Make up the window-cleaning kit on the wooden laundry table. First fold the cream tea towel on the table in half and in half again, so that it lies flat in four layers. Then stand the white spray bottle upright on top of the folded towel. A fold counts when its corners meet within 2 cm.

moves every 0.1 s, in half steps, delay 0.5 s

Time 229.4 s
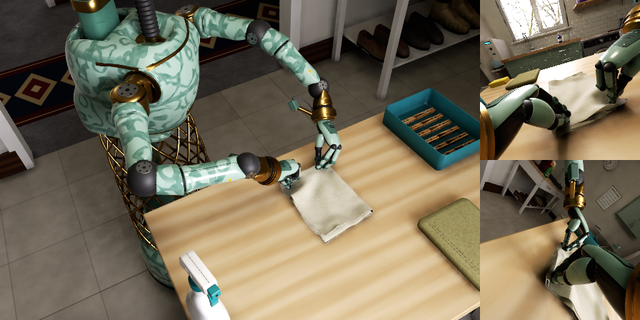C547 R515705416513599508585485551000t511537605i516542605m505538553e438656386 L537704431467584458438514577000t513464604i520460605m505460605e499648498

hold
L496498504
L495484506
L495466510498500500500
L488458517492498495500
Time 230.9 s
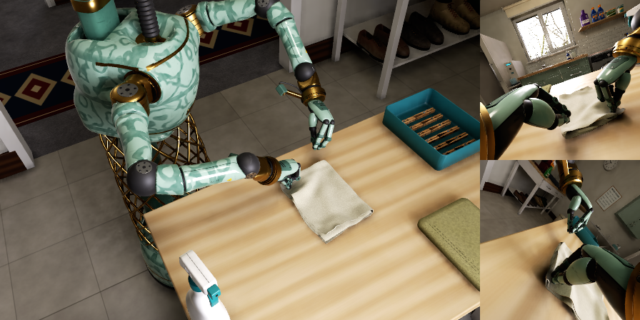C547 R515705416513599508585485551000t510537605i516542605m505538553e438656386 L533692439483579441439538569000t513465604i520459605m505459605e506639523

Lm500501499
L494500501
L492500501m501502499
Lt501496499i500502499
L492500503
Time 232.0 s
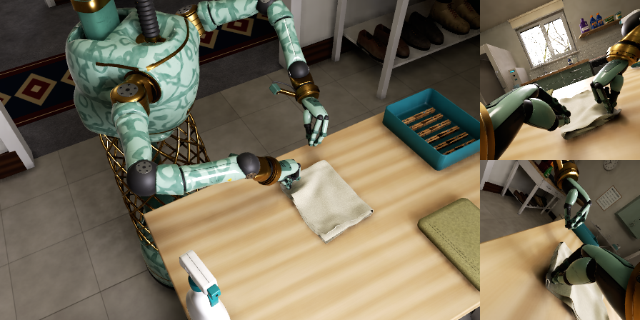C547 R515705416513599508585485551000t510537605i516542605m505538553e438656386 L531691440486578440440542568000t513466604i520460605m506459605e506638525

R508450479498506500500
R516456457496510498500
R522474438494514497500e512500503 Li501499500
R528490424492518497500t502500500i498500500m500499503e516506504 Lt500497499
R528496420492518497500m500499506
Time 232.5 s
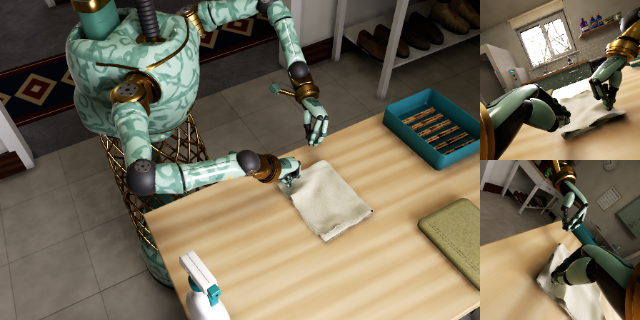C547 R515700416513599507585485550000t510537605i516542605m505538553e438655385 L531692440486578440440542568000t512466604i519460605m506459604e506638525

R526496424492516497500m500499507
R523496434492516497500t502504498i500497499
R520496444494514497500m500500503
R517498453494512497500i501496499
R512500463494510497500t502505498i501495498
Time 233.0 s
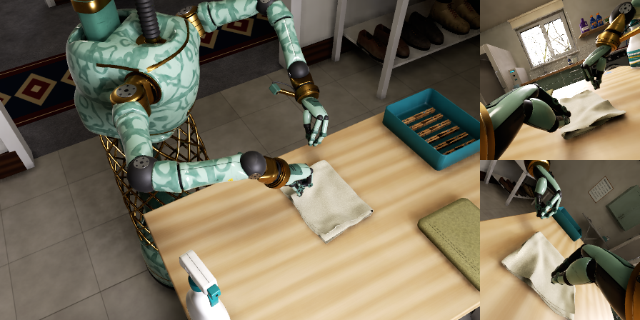C547 R522694398515599501591486539000t511535606i514543606m505537555e440653386 L531691440486578440440542568000t512466604i520461605m506459604e506639525

R506500483t502506498m500500499
R500498498
Rm500500498
Rm500500498
R499502506496498500500t501505498
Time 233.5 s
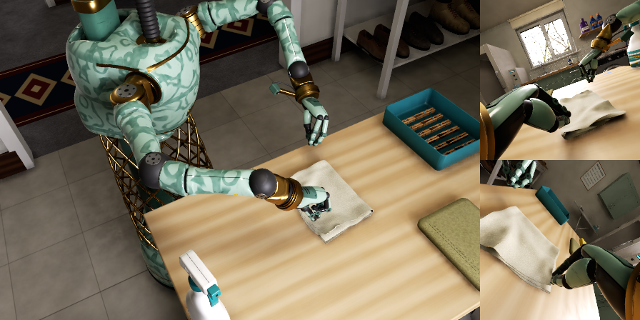C547 R527693382516599495595486529000t511535605i514543606m505537561e445653388 L531691440486578440440542568000t512466604i520461605m506459604e506639525

R505512509486492501500i501496499 Li500498500
R511520511476486502500m500500499
R513522511472482501500
R511522511474482501500
R507524509478486502500
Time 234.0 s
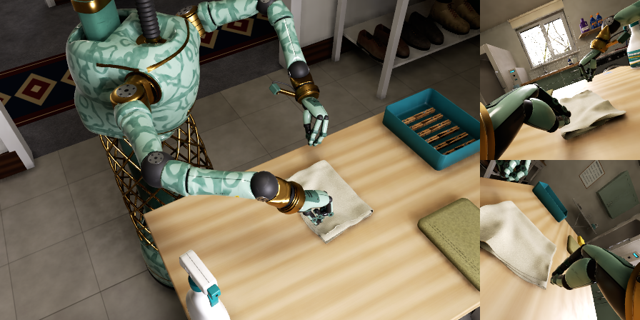C547 R528694381517598492594486530000t511535604i514543605m505537558e446653388 L531691440486578440440542568000t512466604i520461605m506459604e506639525

R505526507482490502500
R502524504t501504498
R498520500
R498516496t501506499i501494498
R498512496t502512497i502489495
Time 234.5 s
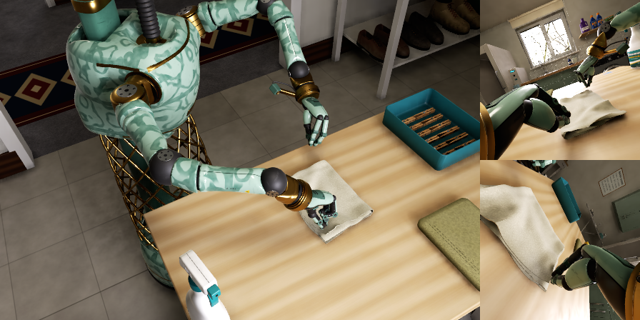C547 R532700382518595474589496545000t511535604i515543606m505537557e450654390 L531691440486578440440542568000t512466604i520460605m506459604e506639525

R498506500t502516496i502486494m500500498
R498504502t503515495
Rm500500498
R498498502m500500498
R496482502t506514496i502488495m500500498
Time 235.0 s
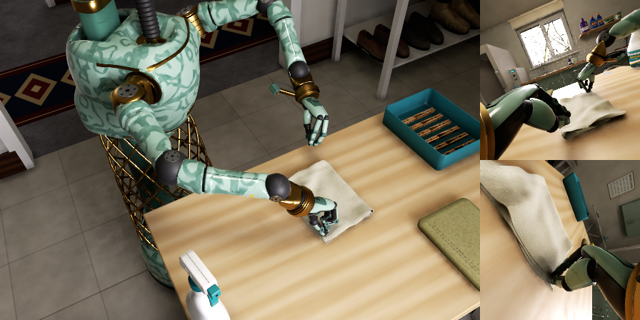C547 R533705381518594471588498547000t511536604i516542605m505537557e452656392 L531691440486578440440542568000t512466604i520460605m506459604e506639525

R494466501502502498500e500496500
R488456501510506499500t507513496m500501498
R484460500518510498500t507513496
R482468500522514496500i501490495
R480476500524516498500
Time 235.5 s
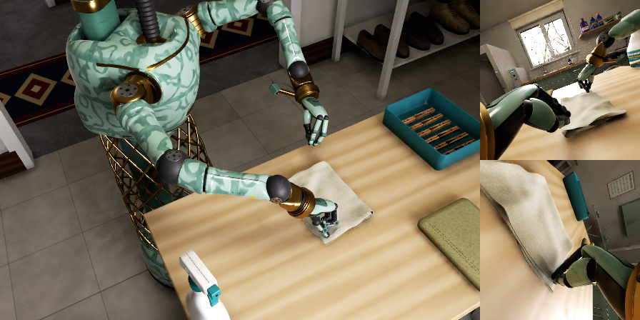C547 R533703380518594471588498547000t507538604i515539604m505537554e452656392 L531692439486578440440542568000t512466604i520460605m506459604e506639525

R478480498526516499500t505498500i498505501m500499503
R482482498522514498500m500498505
R490488503512508499500t506502499i499500500m500498506
Rt506504499m500499503
Rt506503499i501499500
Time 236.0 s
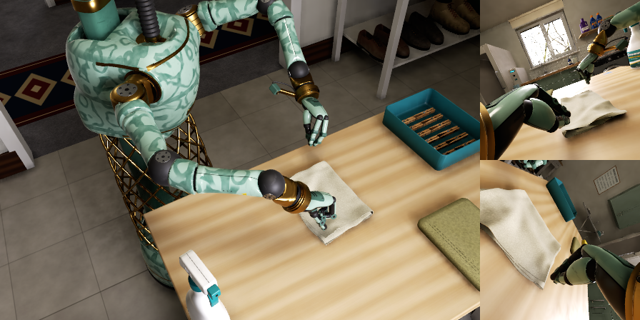C547 R529695380517597485593489536000t507539604i516537604m505538553e448654389 L531691440486578440440542568000t512466604i520460605m506459604e506638525

Rt505502499i501501500m500500499
Rt505498500i501504501m500500501
Rt505502499i501501500m500501500
R496496504t504502500 L494494501
R496484504t504502500m500500499e508492503 L494484503e502496500
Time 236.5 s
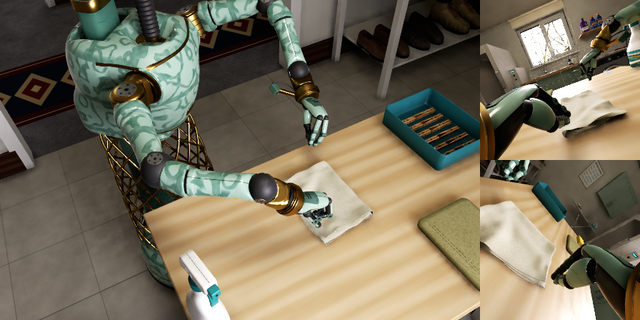C547 R527692380517598494595485529000t507538603i515538604m505536559e446653388 L531691440486578440440542568000t512466604i520460605m506459604e506638525

R498470504m500500499e508476503 L494472503e502482500
R498460504m500500499e508466503 L494460503e502470498
R496452504t503501500m500500499e508460503 L494454501e502464498
R496450504e508456503 L494452501e502462498
R498452504i501501501e508456505 L494454503e502462498
